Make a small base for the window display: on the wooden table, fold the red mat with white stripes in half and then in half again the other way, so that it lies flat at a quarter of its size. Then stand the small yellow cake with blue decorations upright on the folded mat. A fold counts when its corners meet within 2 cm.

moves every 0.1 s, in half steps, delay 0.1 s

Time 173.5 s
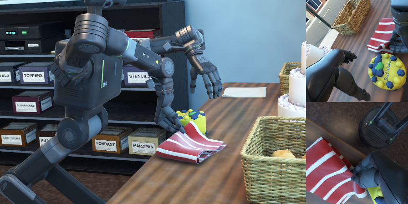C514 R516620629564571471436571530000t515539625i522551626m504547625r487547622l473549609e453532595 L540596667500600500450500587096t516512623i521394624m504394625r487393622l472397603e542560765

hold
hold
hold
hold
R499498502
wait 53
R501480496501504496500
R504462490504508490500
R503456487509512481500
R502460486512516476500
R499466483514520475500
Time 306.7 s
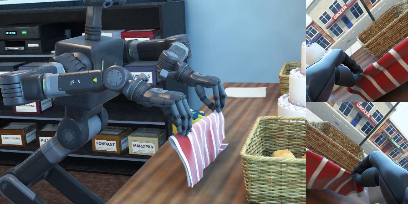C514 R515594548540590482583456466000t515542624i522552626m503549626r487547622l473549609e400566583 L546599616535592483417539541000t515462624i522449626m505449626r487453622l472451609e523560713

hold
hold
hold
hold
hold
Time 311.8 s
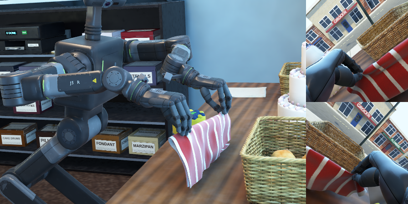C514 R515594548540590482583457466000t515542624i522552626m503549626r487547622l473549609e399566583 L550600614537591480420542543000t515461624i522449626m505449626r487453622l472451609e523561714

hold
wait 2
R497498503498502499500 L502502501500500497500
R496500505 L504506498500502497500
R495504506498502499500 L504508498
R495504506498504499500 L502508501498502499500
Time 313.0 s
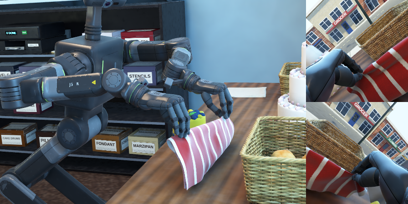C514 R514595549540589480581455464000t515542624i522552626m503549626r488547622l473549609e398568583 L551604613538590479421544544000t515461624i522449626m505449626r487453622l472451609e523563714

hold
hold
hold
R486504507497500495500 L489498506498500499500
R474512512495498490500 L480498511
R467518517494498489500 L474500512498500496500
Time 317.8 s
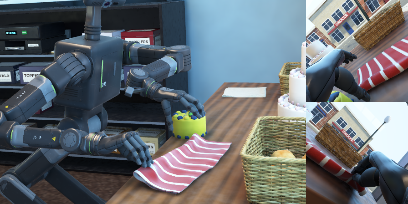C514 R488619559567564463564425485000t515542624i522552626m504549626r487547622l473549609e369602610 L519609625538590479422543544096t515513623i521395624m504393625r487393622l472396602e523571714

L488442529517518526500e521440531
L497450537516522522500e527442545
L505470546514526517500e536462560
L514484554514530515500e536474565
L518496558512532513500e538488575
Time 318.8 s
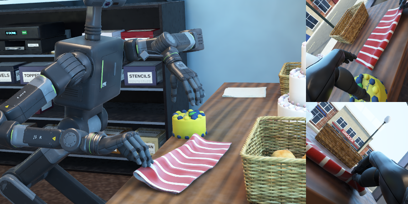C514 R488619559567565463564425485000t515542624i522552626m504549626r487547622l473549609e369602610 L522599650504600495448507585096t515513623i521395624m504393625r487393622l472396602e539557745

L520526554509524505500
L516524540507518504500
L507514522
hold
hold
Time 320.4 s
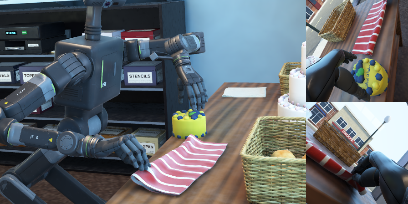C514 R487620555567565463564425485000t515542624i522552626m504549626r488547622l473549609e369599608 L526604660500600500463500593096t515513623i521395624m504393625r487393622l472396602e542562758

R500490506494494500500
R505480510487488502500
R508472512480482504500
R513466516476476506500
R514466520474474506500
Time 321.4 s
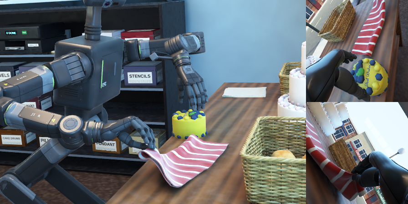C514 R492608563573558464568434532000t515542624i522552626m503549626r487547622l473549609e370579599 L526604660500600500463500593096t515513623i521395624m504393625r487393622l472396602e542562758

R515478529469478508500e508492491
R514478530469478508500e509492492
R515478532471478509500e508494491
R515480532471480509500e509496492
R517480536468480509500e511496491
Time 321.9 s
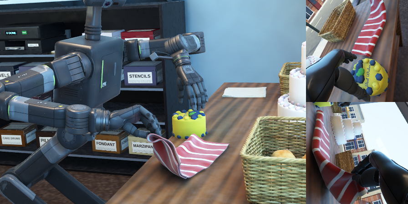C514 R496603570577554464562452561000t515542624i522552626m503549626r488547622l473549609e373576597 L526604660500600500463500593096t515513623i521395624m504393625r487393622l472396602e542562758

R517484538468480509500e512496489
R519486540469480508500e515496489
R520486541469480508500e516494487
R520488541470482511500e517492486
R520486541470482511500e520492486
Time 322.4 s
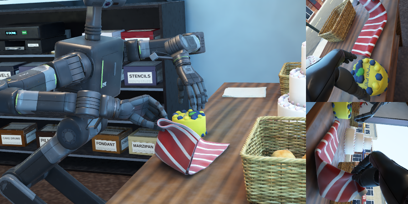C514 R501600579579550463554475581000t515542624i522552626m503549626r487547622l473549609e376574594 L526604660500600500463500593096t515513623i521395624m504393625r487393622l472396602e542562758

R519490540470480511500e522492484
R519492540470480511500e524494484
R519494540470480511500e527496484
R519498540470480514500e531496482
R517500538470480514500e534496482 Le498500496
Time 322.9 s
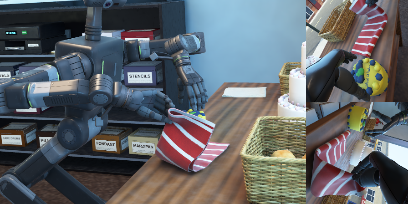C514 R506598590580547464538506592000t515542624i522552626m504549626r487547622l473549609e383572590 L526604660500600500463500593096t515513623i521395624m504393625r487393622l472396602e542562758

R517502541470480514500e536492483
R517502541470480514500e538486483
R516508540471480515500e543484484
R519504540471480515500
R519504540471482515500
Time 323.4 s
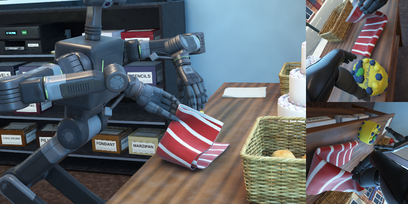C514 R511600600581548466518535592000t515542624i522552626m504549626r487547622l473549609e393570585 L526604660500600500463500593096t515513623i521395624m504393625r487393622l472396602e542562758

R516504540473482513500
R514504539473482513500e550464488 Le500500497
R512502529480484511500
R510498519485490508500
R502502513493494505500
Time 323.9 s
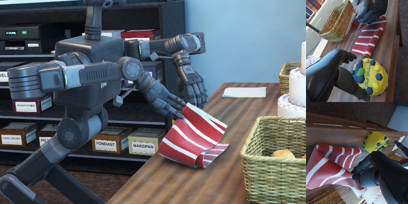C514 R516602608580550467499556583000t515542624i522552626m504549626r487547622l473549609e406562582 L526604660500600500463500593096t515513623i521395624m504393625r487393622l472396602e542562758

hold
hold
hold
hold
hold
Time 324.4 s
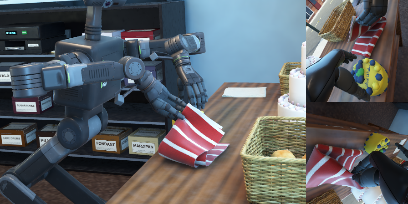C514 R516602609580550467497558582000t515542624i522552626m504549626r487547622l473549609e408561581 L526604660500600500463500593096t515513623i521395624m504393625r487393622l472396602e542562758

hold
hold
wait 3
R502500510492496503500
R507504519484490510500
R512506526478486516500
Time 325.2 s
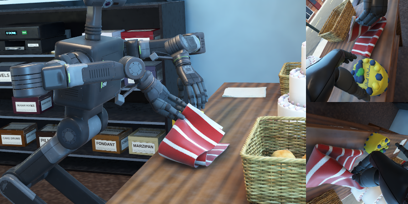C514 R516602609580550467496559581000t515542624i522552626m504549626r487547622l473549609e409560581 L526604660500600500463500593096t515513623i521395624m504393625r487393622l472396602e542562758

R514508530473484519500
R514510533472482521500
R514510536472480521500
R512510535473480519500
R512510532473482519500
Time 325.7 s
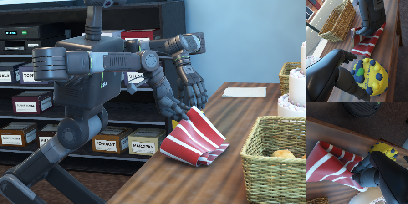C514 R520605617576556467474573563000t515542624i522552626m504549626r487547622l473549609e426549582 L526604660500600500463500593096t515513623i521395624m504393625r487393622l472396602e542562758

R509508526478486516500
R507504519485490511500
R502500513
R500498506497498500500e507502501
Re501506498
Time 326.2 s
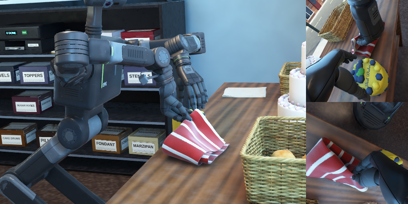C514 R522608622573559466459578547000t515542624i522552626m504549626r488547622l473549609e440541586 L526604660500600500463500593096t515513623i521395624m504393625r487393622l472396602e542562758

hold
hold
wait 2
R499490502494498500500
R500482500487494500500
R503478497482488500500
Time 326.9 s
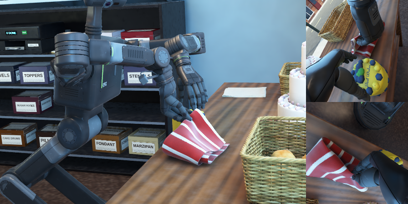C514 R522607622573558465459579545000t515542624i522552626m504549626r487547622l473549609e440542586 L526604660500600500463500593096t515513623i521395624m504393625r487393622l472396602e542562758

R507480492477486499500
R512484489476484500500
R515490489477484502500
R511492491482488503500
R507494495487492500500
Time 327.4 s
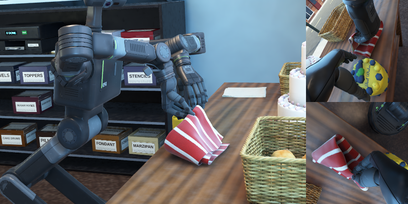C514 R525603620578552465454585524000t515542624i522552626m504549626r487547622l473549609e443538589 L526604660500600500463500593096t515513623i521395624m504393625r487393622l472396602e542562758

R503496500493496499500
hold
hold
hold
R497498500505504497500
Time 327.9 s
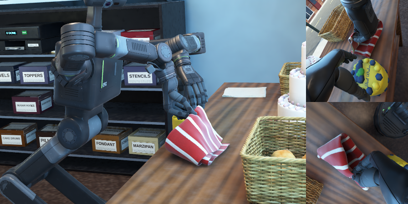C514 R526603619579550464453587518000t515542624i522552626m504549626r487547622l473549609e444537589 L526604660500600500463500593096t515513623i521395624m504393625r487393622l472396602e542562758

R496498499512508492500
R491498498520512489500e472528484
R490496496525516487500
R490498496527518484500
R491498498527518484500
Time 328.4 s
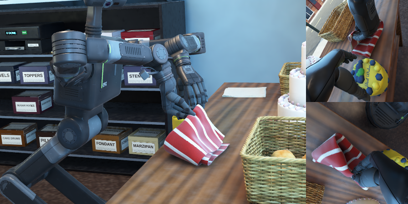C514 R524603617579549464464586536000t515542624i522552626m504549626r487547622l473549609e438541586 L526604660500600500463500593096t515513623i521395624m504393625r487393622l472396602e542562758

R491498498527518484500
R493498496527520484500
R491500495527520484500
R493500496527518484500
R494504498525516487500
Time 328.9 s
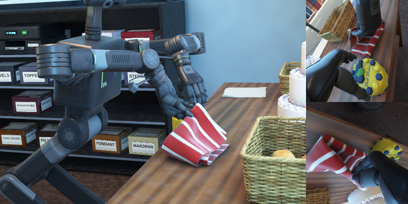C514 R522603616580546462485577561000t515542624i522552626m504549626r487547622l473549609e427548582 L526604660500600500463500593096t515513623i521395624m504393625r487393622l472396602e542562758

R497508500520512489500
R502516504510504495500
R508522507499498502500
R511524509493494505500
R509520508493494505500e527486505
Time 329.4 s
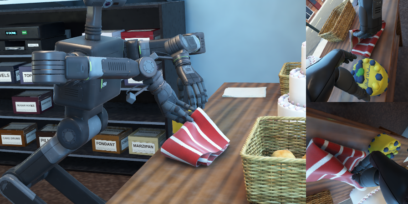C514 R523607616580546462492572569000t515542624i522552626m504549626r487547622l473549609e423552581 L526604660500600500463500593096t515513623i521395624m504393625r487393622l472396602e542562758

R503512505e517488504
hold
hold
hold
hold
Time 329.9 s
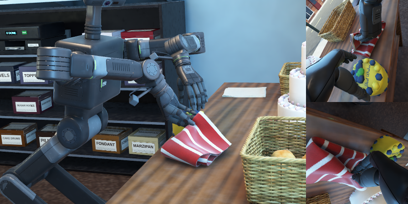C514 R524610617580547462489573568000t515542624i522552626m504549626r487547622l473549609e427550582 L526604660500600500463500593096t515513623i521395624m504393625r487393622l472396602e542562758

R500500506493494505500
R498506511488490511500
R497512519483486517500
R497514521479482521500
R497516521478480523500
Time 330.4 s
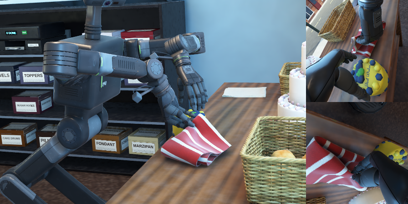C514 R524612619579551464477577559000t515542624i522552626m504549626r487547622l473549609e432547583 L526604660500600500463500593096t515513623i521395624m504393625r487393622l472396602e542562758

R495518522478480523500
R495518522479480521500
R495516522482482521500
R493516520485484521500
R494516519486484519500
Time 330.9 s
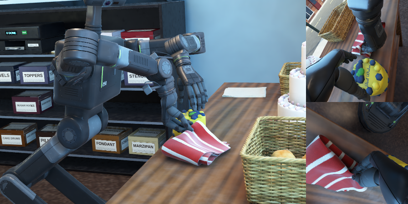C514 R523618624573560468452579538000t515542624i522552626m504549626r487547622l473549609e446541588 L526604660500600500463500593096t515513623i521395624m504393625r487393622l472396602e542562758

R496514517488486516500
R495510515491490513500
R496504507495496509500
hold
hold
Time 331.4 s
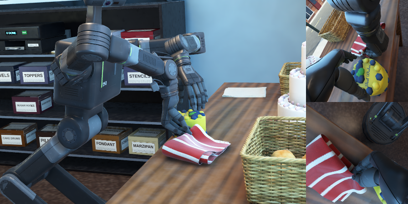C514 R522621627569566469440575527000t515542624i522552626m504549626r487547622l473549609e454538592 L526604660500600500463500593096t515513623i521395624m504393625r487393622l472396602e542562758

hold
R499498504496494502500
R499500504490490505500
R498500506485484508500
R498502506481480513500
R496502505480480514500e530492520
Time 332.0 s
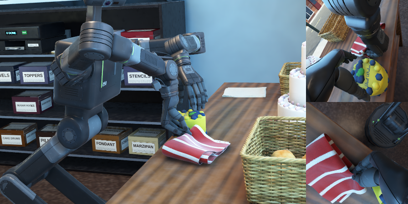C514 R522622627568566469436575519000t515542624i522552626m504549626r487547622l473549609e457537594 L526604660500600500463500593096t515513623i521395624m504393625r487393622l472396602e542562758

R497502503481482513500
R497500503485484508500
R500498503490490505500
R497500503495494503500
hold
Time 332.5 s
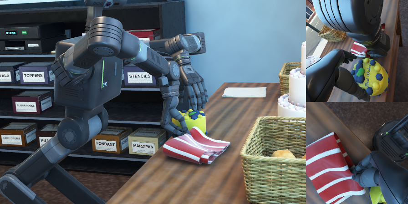C514 R521623628567568470428569498000t515542624i522552626m504549626r487547622l473549609e463535599 L526604660500600500463500593096t515513623i521395624m504393625r487393622l472396602e542562758

hold
hold
L504496520
L513494537
R500496503493494502500 L517494551
